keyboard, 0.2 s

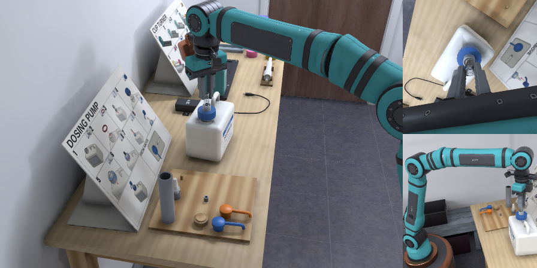R 9 598 1070, 0 100 0, -86 0 -52, 16. Camera 815, 0 57 82, 100 1 0

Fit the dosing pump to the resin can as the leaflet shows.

> d1 r1 w1 x2
